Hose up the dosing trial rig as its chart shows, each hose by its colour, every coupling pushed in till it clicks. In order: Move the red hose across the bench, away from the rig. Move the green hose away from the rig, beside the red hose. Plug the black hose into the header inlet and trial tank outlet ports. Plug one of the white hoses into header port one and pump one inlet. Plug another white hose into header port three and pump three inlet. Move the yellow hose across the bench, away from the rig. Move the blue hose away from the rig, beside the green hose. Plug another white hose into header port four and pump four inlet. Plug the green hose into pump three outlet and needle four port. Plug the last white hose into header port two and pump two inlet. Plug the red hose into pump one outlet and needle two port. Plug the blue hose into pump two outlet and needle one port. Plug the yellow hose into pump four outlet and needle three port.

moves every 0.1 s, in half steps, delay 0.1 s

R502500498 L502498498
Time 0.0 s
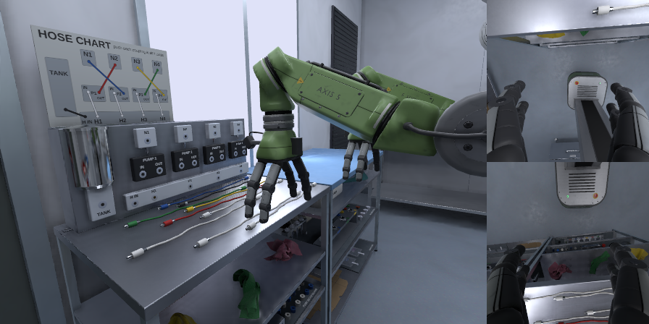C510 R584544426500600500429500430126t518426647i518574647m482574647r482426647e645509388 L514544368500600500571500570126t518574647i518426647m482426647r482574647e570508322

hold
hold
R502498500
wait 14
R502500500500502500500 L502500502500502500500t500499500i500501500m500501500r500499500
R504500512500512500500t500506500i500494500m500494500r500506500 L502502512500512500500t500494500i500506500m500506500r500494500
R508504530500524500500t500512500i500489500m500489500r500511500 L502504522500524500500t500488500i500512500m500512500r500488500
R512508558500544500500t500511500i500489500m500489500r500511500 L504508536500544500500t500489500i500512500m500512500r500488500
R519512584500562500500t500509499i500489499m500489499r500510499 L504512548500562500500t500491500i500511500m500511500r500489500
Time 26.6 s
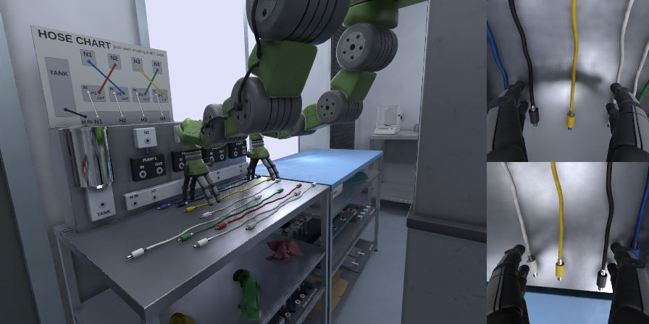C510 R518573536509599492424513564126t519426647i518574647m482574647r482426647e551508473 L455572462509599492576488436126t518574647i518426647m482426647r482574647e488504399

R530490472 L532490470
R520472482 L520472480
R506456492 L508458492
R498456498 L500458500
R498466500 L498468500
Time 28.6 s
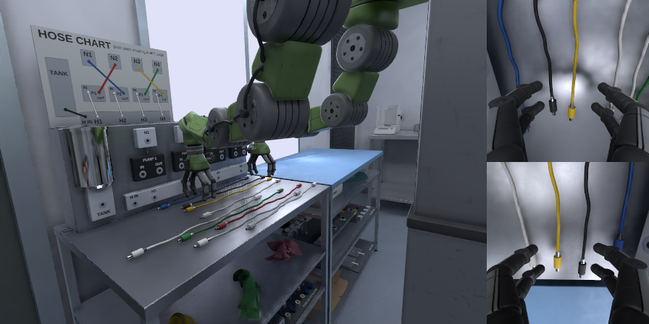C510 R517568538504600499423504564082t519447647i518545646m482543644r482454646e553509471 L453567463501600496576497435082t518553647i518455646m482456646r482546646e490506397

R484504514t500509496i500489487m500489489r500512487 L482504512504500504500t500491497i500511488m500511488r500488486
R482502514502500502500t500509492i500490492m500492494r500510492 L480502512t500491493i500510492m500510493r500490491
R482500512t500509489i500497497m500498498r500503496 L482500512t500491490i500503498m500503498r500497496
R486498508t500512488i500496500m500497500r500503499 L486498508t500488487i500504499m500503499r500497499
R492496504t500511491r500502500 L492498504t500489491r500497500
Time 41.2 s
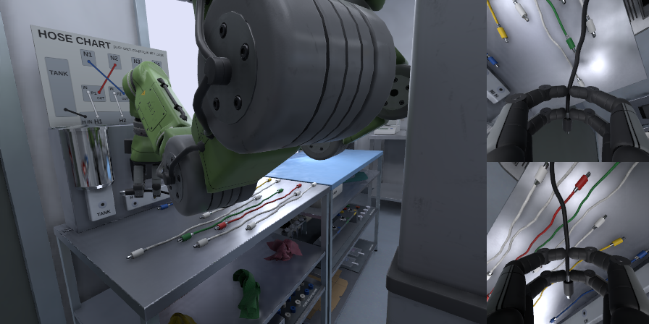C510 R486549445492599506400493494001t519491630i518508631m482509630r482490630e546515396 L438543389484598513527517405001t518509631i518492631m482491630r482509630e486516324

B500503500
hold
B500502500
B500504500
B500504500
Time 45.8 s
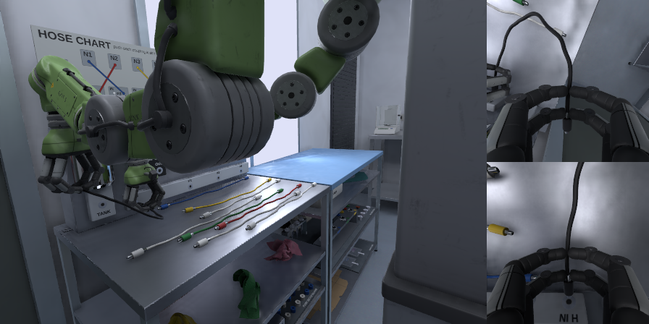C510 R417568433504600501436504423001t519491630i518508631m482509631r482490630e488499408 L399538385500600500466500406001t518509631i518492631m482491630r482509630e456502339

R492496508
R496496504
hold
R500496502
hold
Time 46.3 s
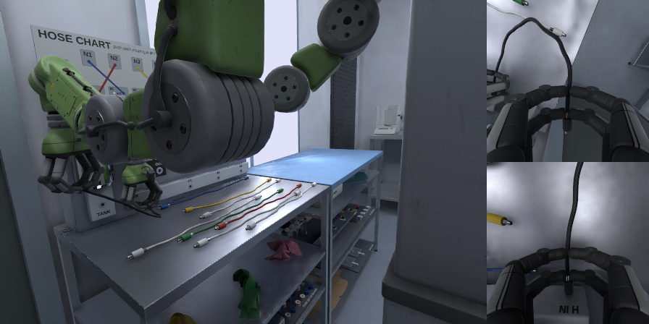C510 R414568435504600501436504423001t519491630i518508631m482509631r482490630e485495410 L399538385500600500466500406001t518509631i518492631m482491630r482509630e456502339

hold
R496498506t500507496i500488493m500489494r500511494
R490496512t500511493i500482488m500484489r500516490
R490494512t500512492i500481487m500482488r500518488
R492492510
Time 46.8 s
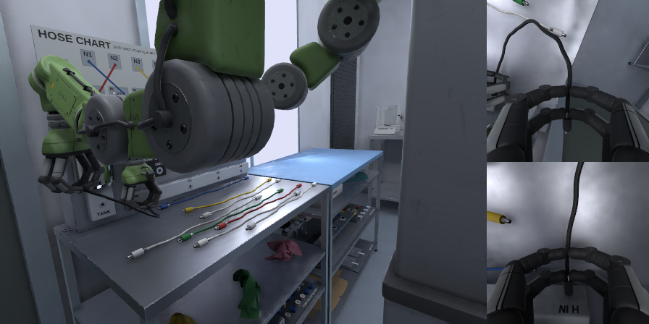C510 R414569436505600501436504423001t519491630i518508631m482509630r482490630e483493411 L399538385500600500466500406001t518509631i518492631m482491630r482509630e456502339

R496494508
hold
hold
Ri500481487
hold
R496494508
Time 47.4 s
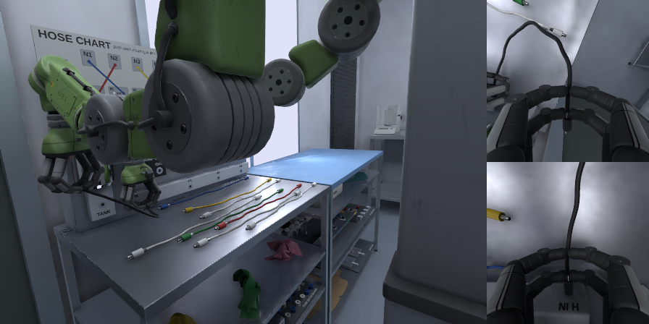C510 R413569436504600501436504423000t518492630i518508631m482509630r482491630e482492411 L399538385500600500466500406001t518509631i518492631m482491630r482509630e456502339

R494494510
hold
hold
hold
R496492508t500510493i500483489m500485490r500515490
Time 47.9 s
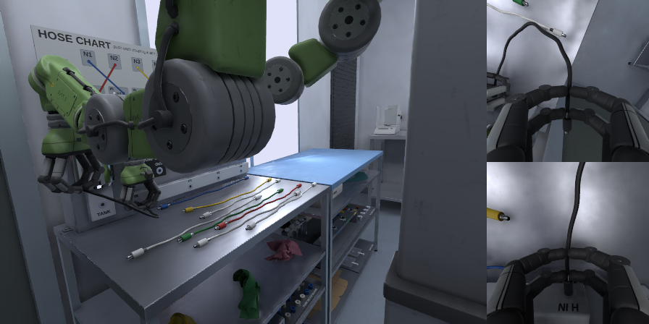C510 R413569437504600501436504423000t518492630i518508631m482509630r482491630e481491412 L399538385500600500466500406001t518509631i518492631m482491630r482509630e456502339

Rt500501497i500494495m500495496r500505496
R498492506t500492500i500507499m500507500r500494500
R500490504t500489501i500512500m500511501r500490501
R504486500t500489501i500513500m500512500r500489501
R514484494t500494501i500508501m500509500r500491501
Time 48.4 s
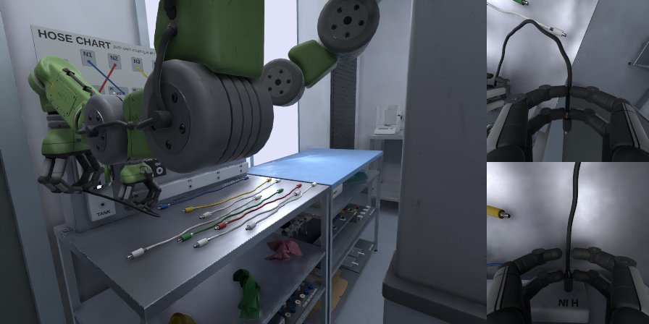C510 R412568437504600502436504423016t519483630i518515630m482516631r482484630e482492411 L399538385500600500466500406001t518509631i518492631m482491630r482509630e456502339

R524468490500502500500t500498500m500503500r500497500 L506496500498500500500
R536452490500504500500 L508496500498502500500
R558446500500508500500t500495500i500506500m500504500r500495500 L512496506496506502500
R580444509500514500500r500495500 L514498510492510504500
R592444517498518500500 L514498514490512506500
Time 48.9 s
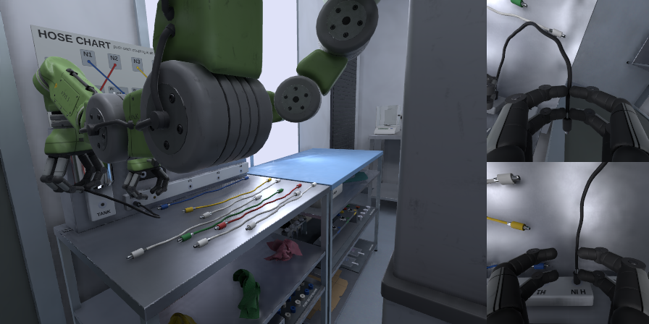C510 R421557436503600502433503426030t519477631i518523631m482523631r482477631e491498409 L400538386499600498463498407001t518509631i518492631m482491630r482509630e456501340

R598444519498518500500m500502500 L516500516488512506500
R600450521500520500500 L518508524488514508500
R602456521502524502500e576498492 L520518534486516510500
R606470517502528504500 L524538552480518514500
R608482513502532506500 L528556568476522518500
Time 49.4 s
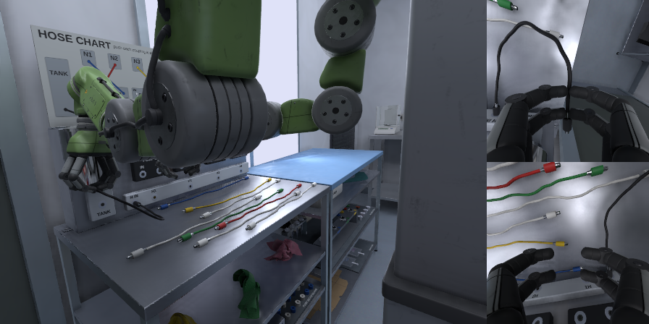C510 R445545441499600502421501439036t519474631i518526631m482526631r482474631e513503407 L403540392492599487453485413001t518509631i518492631m482491630r482509630e458503346

R604492511502532508500 L528568574476522520500
R594494511504530506500 L522568572480520520500
R568496508502520502500 L502556556488516514500
R538498502500512500500 L482542538494510508500
R516500498500506500500 L474528522
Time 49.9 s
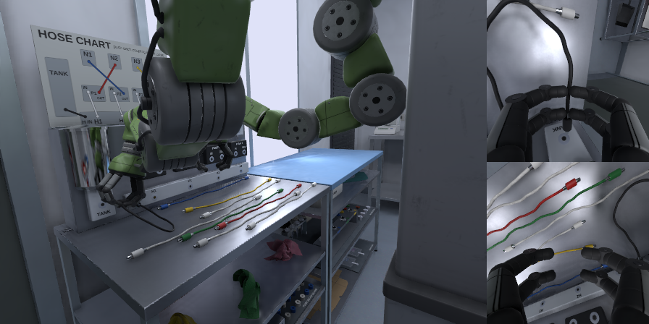C510 R470541445492599506408495462036t519474631i518526631m482526631r482474631e534508400 L407558410474592470442460429001t518509631i518492630m482491630r482509630e462510361

L478518510502502502500
L486508504
L494502500
R502498498 L498498500
hold
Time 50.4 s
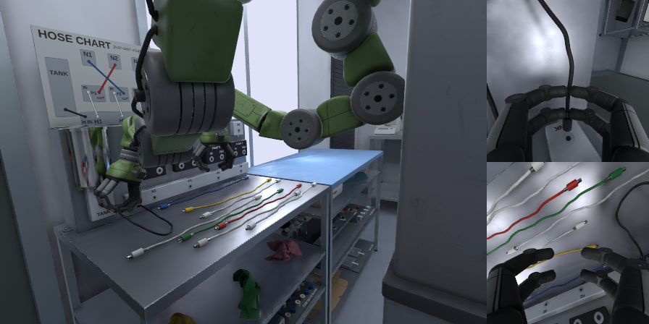C510 R471542445492599506407495463036t519474631i518526631m482526631r482474631e535509400 L403562413472591470442459430001t518509631i518492630m482491630r482509630e459509365

hold
hold
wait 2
R500500498 L500498494
hold
hold
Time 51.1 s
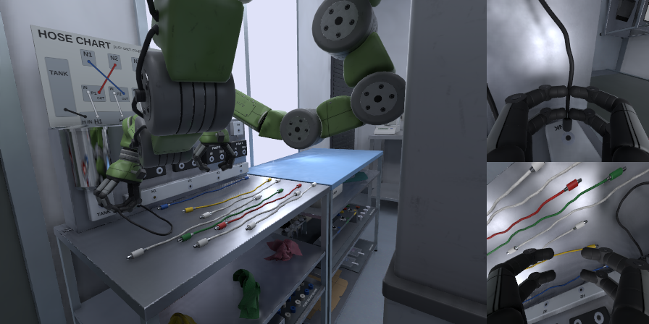C510 R471542445492599506407495463036t519474631i518526631m482526631r482474631e535509400 L402561413472591471442460429001t518509631i518492630m482491630r482509630e459509365

hold
L490500504500498502500
L480500508
L480498510502498502500
L484498510
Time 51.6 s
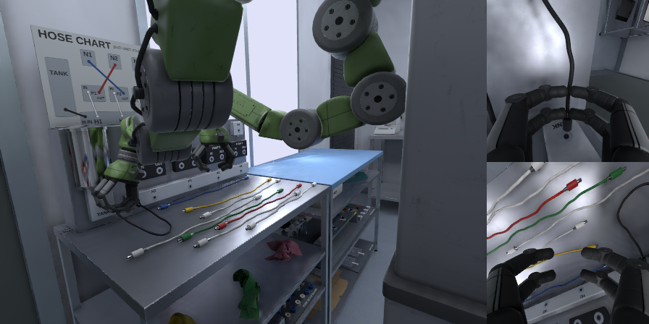C510 R471542445492599506407495463036t519474631i518526631m482526631r482474631e535509400 L400562414472591470443459429001t518509631i518492630m482491630r482509630e458507366

L490496508
L494496504
L494496504
hold
hold
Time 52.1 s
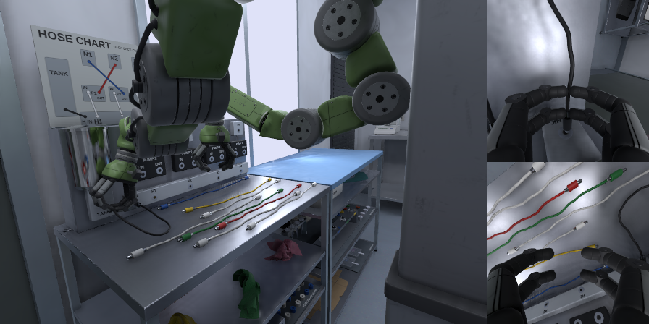C510 R472541444492599506407495463036t519474631i518526631m482526631r482474631e535509400 L398562415471591471443459428001t518509631i518492630m482491630r482509630e456505368

L508496496
L518496488
L520498484
R502498496 L518498486t500495497i500508496m500508496r500493497
L512496490
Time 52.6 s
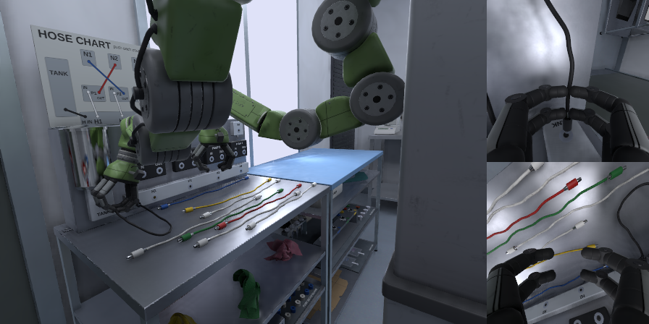C510 R471542445492600506407495463036t519474631i518526631m482526631r482474631e535509400 L400562414471591471443459428001t518509631i518492630m482491630r482509630e458508365

hold
hold
L502500498
hold
hold
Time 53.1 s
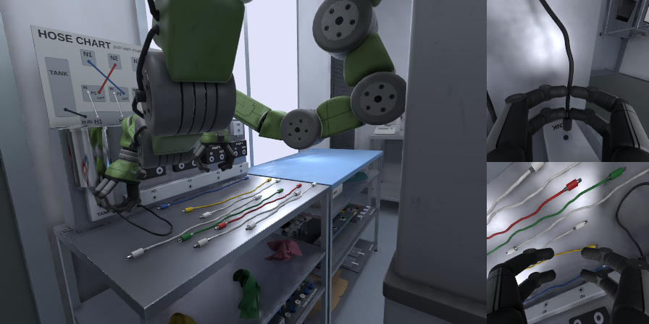C510 R471542445492599506407495463036t519474631i518526631m482526631r482474631e535509400 L402561413471591471443459428001t518509631i518492631m482491631r482509630e459509365

hold
L494496504498504498500
L488496512498506496500
L484496514
L484498512
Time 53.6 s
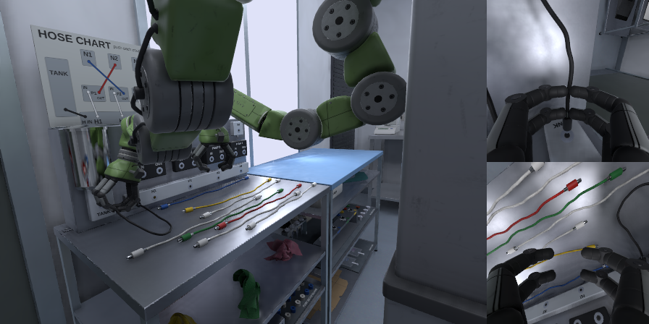C510 R471542444492599506407495463036t519474631i518526631m482526631r482474631e535509400 L401561414472591470442459430001t518509631i518492631m482491631r482509630e458507366

L490498508
L494498504
Li500509495r500492496
Lt500494496i500510495m500509495r500491496
hold
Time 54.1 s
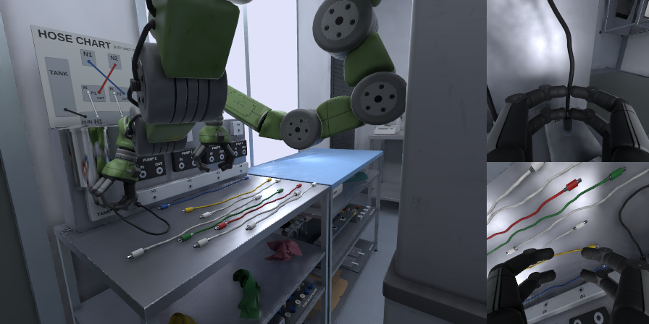C510 R471542444492599506407495463036t519474631i518526631m482526631r482474631e535509400 L398561417472591470441459430001t518509631i518492631m482491631r482509630e456503369

hold
L494498502r500491495
L488498506t500490494i500514491m500514492r500487492
L488496506t500488492i500518488m500518488r500483489
L490494506i500518487
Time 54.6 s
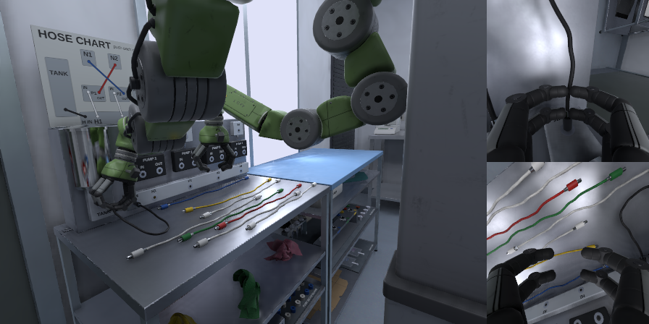C510 R471542444492599506407495463036t519474631i518526631m482526631r482474631e535509400 L397562417472591470441459430001t518509631i518493631m482491631r482509630e455502370

Lt500487491m500518488r500482489
hold
hold
Li500519487
hold
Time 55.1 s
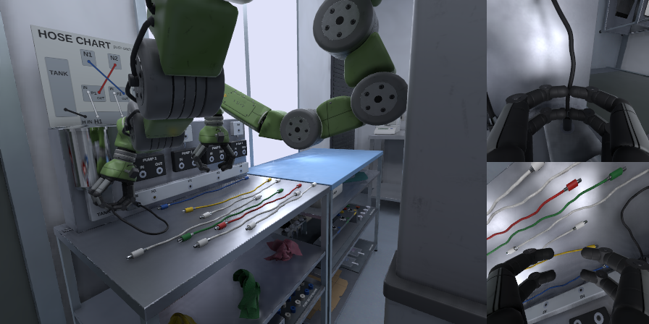C510 R471542444492599506407495463036t519474631i518526631m482526631r482474631e535509400 L396562417472591470441459430000t518509631i518493630m482491630r482508630e454502370

L494496504
hold
L494494506
hold
hold
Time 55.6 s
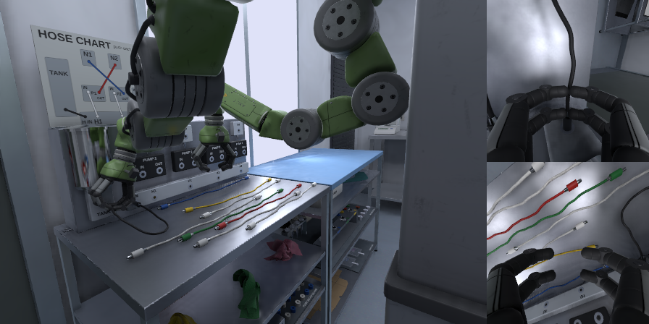C510 R471542444492599506407495463036t519474631i518526631m482526631r482474631e535509400 L396562417472591470441459431000t518509631i518493630m482491630r482508630e454501371

Li500518488r500483489
L494496504t500493494i500511492m500512492r500489493
Lt500503498i500498498m500499498r500502498
Lt500510500i500488500m500490500r500510501
Lt500511501i500486501m500489501r500512501
Lt500509501i500488501m500488501r500512502
Lt500503500i500495500m500495500r500512502
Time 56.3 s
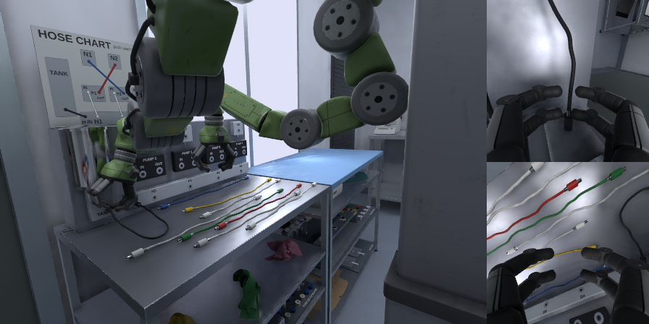C510 R471542445492599506407495463036t519474631i518526631m482526631r482474631e535509400 L396562418472591470441459430020t518519631i518482631m482483630r482514629e454501371

Li500499500m500499500r500511502
Lr500503501
hold
Lr500498500
L502498496r500498500
L504498494r500497500
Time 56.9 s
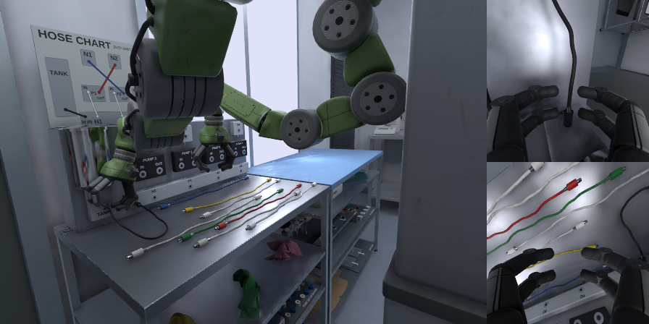C510 R471542445492599506407495463036t519474631i518526631m482526631r482474631e535509400 L395561418471591471441459430024t518520631i518480631m482480631r482523631e454501371

L508492494
L514486492
R506498498500502500500 L524474492502498498500
R512500502500506500500 L536464492506492498500t500503500i500497500m500497500r500503500
R524504508500514500500 L552460486512478492500t500506500i500494500m500494500r500506500
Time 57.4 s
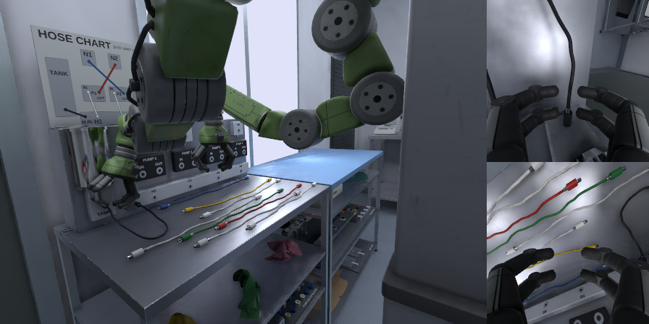C510 R471542445492600506407495464036t519474631i518526631m482526631r482474631e535509400 L398558417472592471441460430024t518520631i518480631m482480631r482520631e456503369

R536510516500520502500 L564462478520468488500
R544512520498524502500 L570462474526460486500
R548512520498528502500 L576462470528456484500
R550512522498530502500 L578464467528454482500
R554514526498528500500 L576470470526452482500
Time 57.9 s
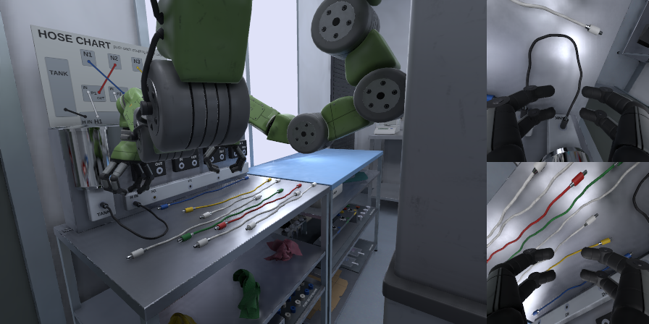C510 R481545449492599506402493482036t519474631i518526631m482526631r482474631e540512399 L415548413487598485462482409036t518526631i518474631m482474631r482526631e462505358

R562516534498530498500 L576486478520450486500
R570522544498532498500 L578506487512446490500
R578526551498534498500 L580522495506444494500
R584528557496534496500 L582532499502444496500
R584528557496534496500 L582538499500442498500
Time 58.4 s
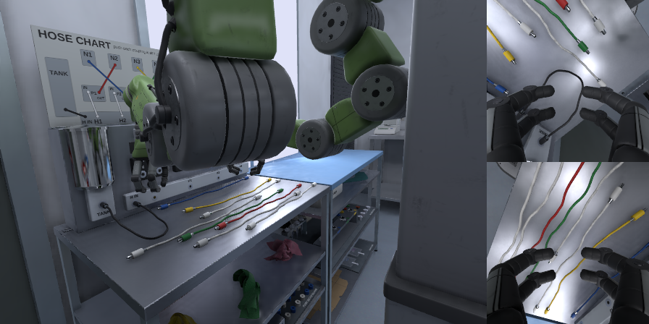C510 R499550460494600506401493512036t519474631i518526631m482526631r482474631e545516398 L436546408499600500508500400036t518526631i518474631m482474631r482526631e473505343

R584526555496536496500 L582538499500442498500
R584526553496536496500e508502522 L582536499500444498500
R584526553496534496500 L580534497500444500500
R582526553498534496500 L576534498500446500500
R576526552498532496500 L570534500500450498500
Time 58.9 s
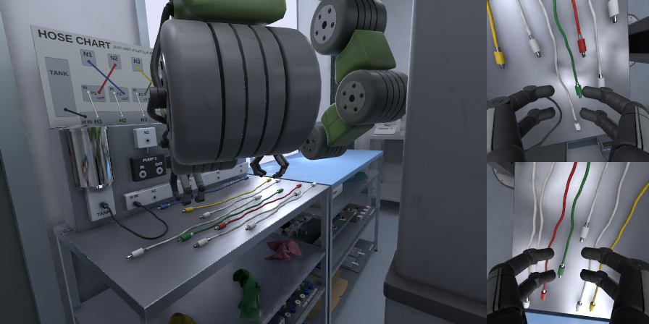C510 R522558476498600501410497544036t519474631i518526631m482526631r482474631e548517405 L459557409499600500558500419036t518526631i518474631m482474631r482526631e483507336

R556518538498524496500 L552524500500462498500
R534510524500514496500 L534516498500476500500
R514502510 L516506496502488500500
R504498500502502498500 L504500496
hold
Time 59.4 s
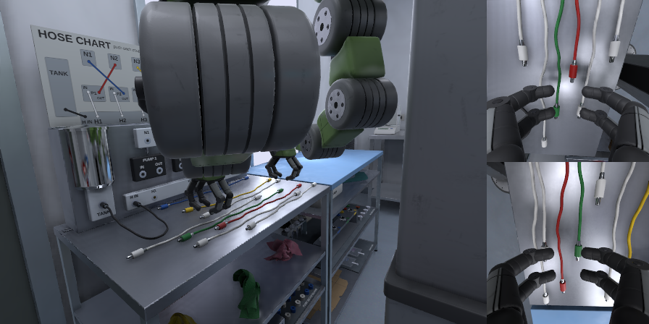C510 R535563485500600499420500560036t519474631i518526631m482526631r482474631e549518411 L471563409499600500580500440036t518526631i518474631m482474631r482526631e486508334

R500498496500500500500
R500498498
hold
hold
hold
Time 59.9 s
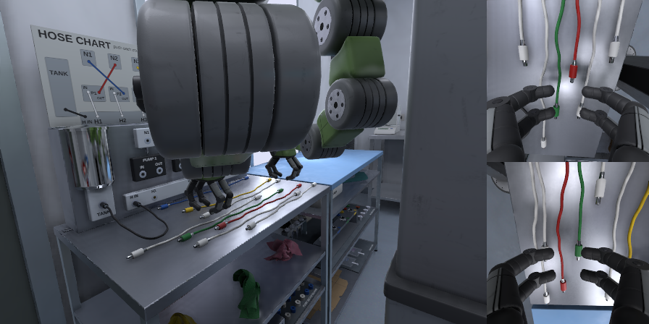C510 R535563485500600500420500560036t519474631i518526631m482526631r482474631e549518411 L471563409500600500580500440036t518526631i518474631m482474631r482526631e486508334

hold
R498496496
hold
hold
hold
B500497500
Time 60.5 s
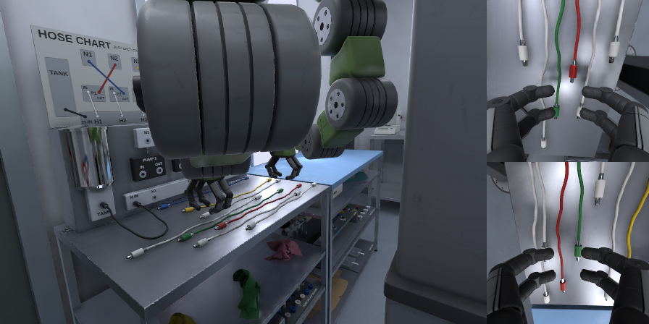C510 R535562485500600500420500560036t519474631i518526631m482526631r482474631e549518411 L471562409500600500580500440036t518526631i518474631m482474631r482526631e486508334

B500487500
B500473500
L506500504498500500500 B500461500
B500455500
B500454500
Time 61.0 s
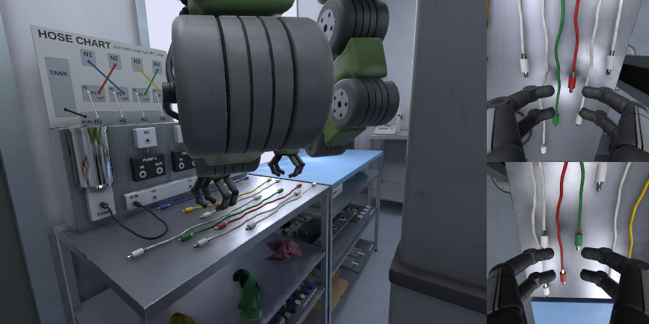C510 R540562492501600500420500560036t519474631i518526631m482526631r482474631e556518419 L476562416500600500580500440036t518526631i518474631m482474631r482526631e493508342

B500459500
B500469500
B500483500
hold
hold
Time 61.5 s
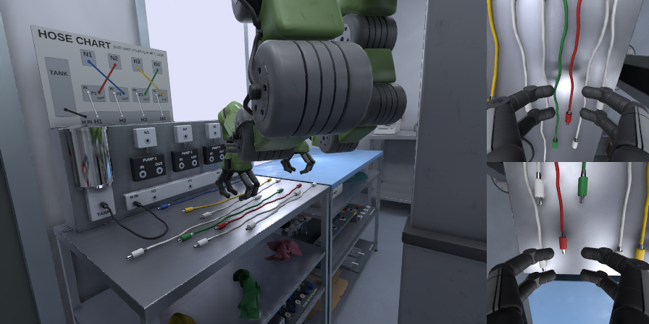C510 R554563508500600499420500560036t519474631i518526631m482526631r482474631e568518433 L490563432500600499580500440036t518526631i518474631m482474631r482526631e505508356

hold
hold
hold
hold
hold
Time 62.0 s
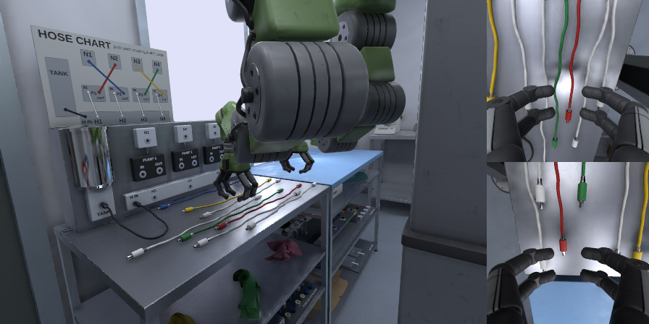C510 R553562507500600500420501560036t519474631i518526631m482526631r482474631e568518434 L489563431500600500580500440036t518526631i518474631m482474631r482526631e505508356

hold
hold
hold
R506502494 L508502492
R516508490 L520506486
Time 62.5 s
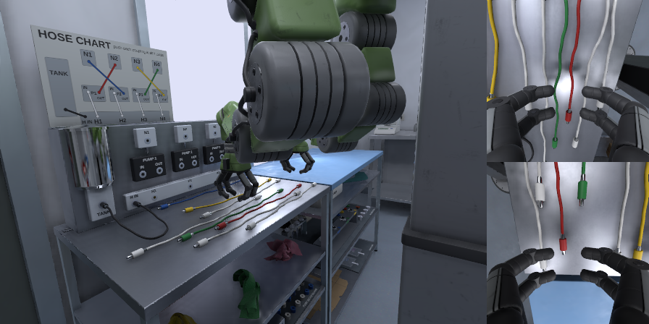C510 R553562507500600500420500560036t519474631i518526631m482526631r482474631e568518434 L489563431500600500580500440036t518526631i518474631m482474631r482526631e505508356

R526514480502500500500 L534514472498500502500
R532518472502500498500 L546520462
R536520468502500498500 L550522456
R534518470502500498500 L548520458498500500500e512514464
R528516476502500498500e504508484 L536516468e508518476
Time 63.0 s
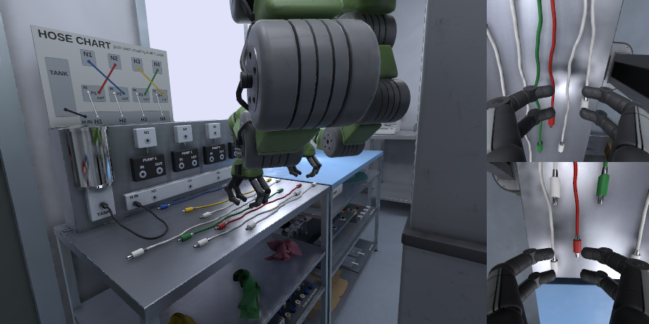C510 R560567502501600501420500560036t519474631i518526631m482526631r482474631e570521427 L499567424499600499580500440036t518526631i518474631m482474631r482526631e508510348

R518510486e502500490 L522512480498500500500e504514486
R508504494 L512504492
L504502496
R500500496
hold
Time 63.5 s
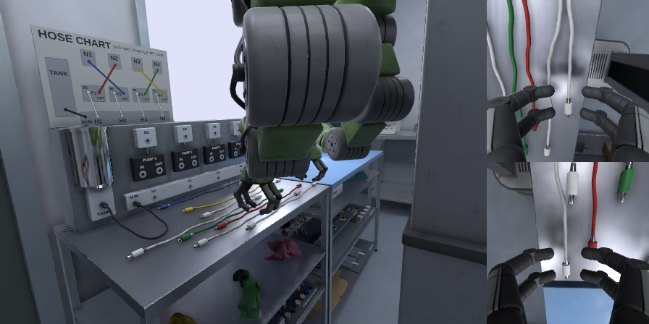C510 R564569499502600502420500560036t519474631i518526631m482526631r482474631e571522423 L505569419498600498580500440036t518526631i518474631m482474631r482526631e509512344

Rt500504500i500497500m500497500r500503500 L500500498t500495500i500503500m500503500r500497500
R500506496t500506500i500495500m500495500r500505500 L500506498t500493500i500505500m500505500r500495500
R502514494i500495500r500505500 L502514496500502500500i500505500m500505500r500495500
R502522494i500495500m500495500r500505500 L502524496i500505500m500505500r500495500
R502528492502502500500i500495500m500495500r500505500 L500530496i500505500m500505500r500495500
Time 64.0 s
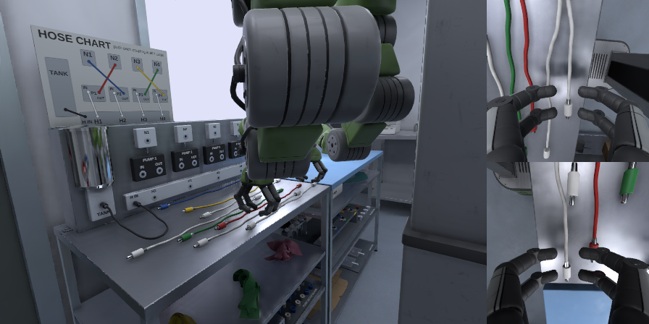C510 R564571498502600501420501560027t519479631i518522631m482522630r482478631e571523422 L505571419499600497580499440027t518520631i518478631m482478631r482522631e509513344

R502530494t500502500r500504500 L500530496t500499500i500504500
R502526496t500502500 L500526498t500498500
R500518496t500500499i500498499m500498499r500502499 L502520498t500500499i500503499m500503499r500497499
R500512496t500502498i500495498m500495498r500506498 L502514498t500498498i500506497m500506497r500494497
Rt500500499i500499500m500499500r500501500 Lt500501500i500501500m500501500r500499500
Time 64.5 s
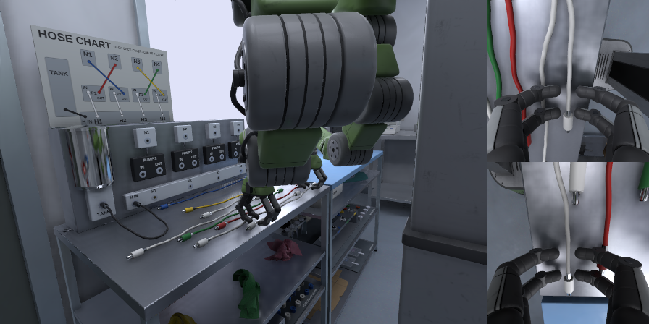C510 R565578498502600502421500561020t519482631i518517630m482517630r482483631e571526420 L505579419499600497580499440019t518518630i518483630m482483630r482517631e509516344

R502500498t500502500i500497499m500497499r500503499 L500502496t500498500i500503499m500503499r500497499
Rt500501501i500502501m500502501r500497501 Lt500499502i500498502m500497502r500503502
Rt500502501i500499501m500499501r500502501 Lt500498501i500501501m500501501r500498501
Rt500504501i500496501m500496501r500504501 Lt500495501i500504501m500504501r500496501
Rt500505501 Lt500495500
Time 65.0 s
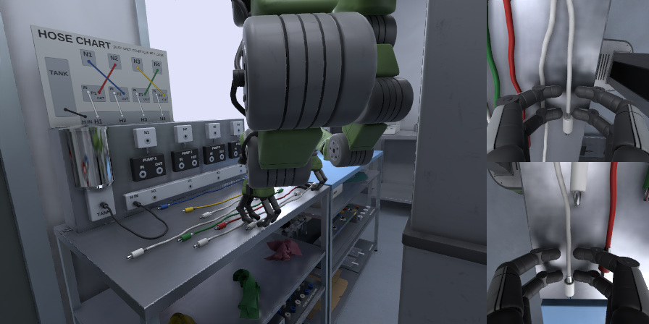C510 R565579497502600502421500561016t519483630i518515630m482515630r482485630e571527420 L505579419498600498580500439016t518516630i518484630m482485630r482515631e509516344

Rt500505500i500495500m500495500r500505500 Lt500495500i500505500m500505500r500495500
Rt500504500i500495500m500495500r500505500 Lt500496500i500505500m500505500r500495500
Rt500503500i500495500m500498500r500505500 Lt500497500i500505500m500505500r500499500
Rt500503501m500501500r500500499 Lt500496500i500505500m500500499
Rt500504500i500495500m500500499 Lt500496500i500505500m500500499
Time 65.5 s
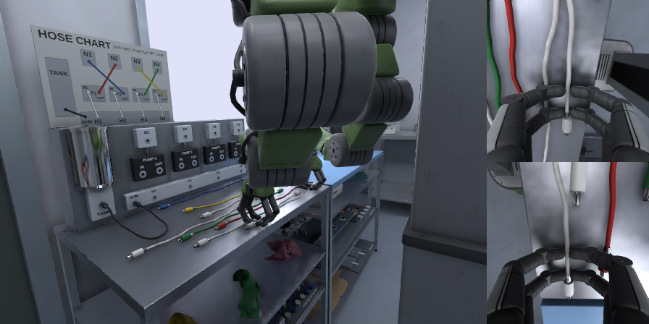C510 R565579497502600502421500561004t519489630i518509630m482510631r482490631e571526420 L505579419498600498580500440005t518510631i518489631m482489631r482510632e509516344

Rt500505500i500494500 Lt500495499i500503499
Rt500501499i500497499m500497499r500503499 Lt500495499i500501499
Rt500503497i500494496m500494497r500507497 Lt500499498i500503498m500502499r500497498
Rt500506495i500490493m500490495r500510495 Lt500497497i500507496m500506497r500494496
Rr500510495 Lt500496496i500511495m500509495r500491495
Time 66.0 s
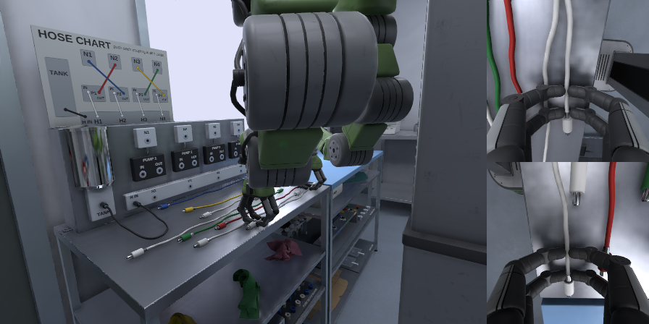C510 R565579497502600502421500561002t519490631i518509631m482510631r482490630e571526420 L505579419498600498580500439002t518507631i518489631m482489631r482510631e509516343

Lt500494496i500511494m500510494r500490494
Li500511495m500509495r500491495
R500500498
R500496498 L502498496
R498486498 L502490496
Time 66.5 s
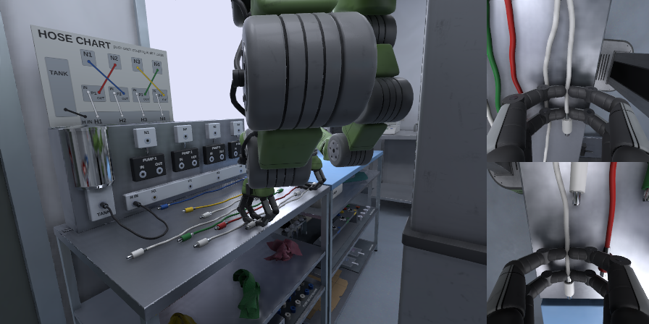C510 R565579497502600502421500561001t519491631i518508631m482510630r482491630e571526420 L505579419498600498580500440001t518507630i518490631m482490630r482509630e509516343

R492464492500498500500 L498468498500502500500
R480446484500494500500 L490446500500506502500
R454444470502484502500 L472438496502512504500
R426448460502476502500 L450442490502520506500
R400456455502468502500 L432446486504526506500
